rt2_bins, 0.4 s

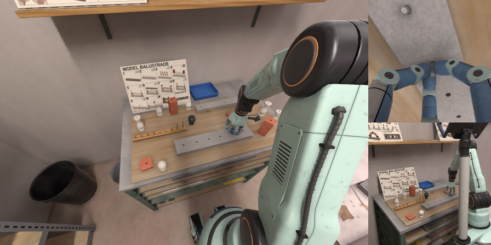R 399 -174 63, 0 0 -100, -62 79 0, 2, tips 0 -7 145, 12 7 144, -5 3 146. Base. Head -14 50. Camera 47 191 646, 62 -16 -77, -24 -97 0

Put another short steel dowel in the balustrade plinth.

0 128 128 123 128 128 128 255 128 128 128 128 128 128 128 128 128 128 128 128 128 128
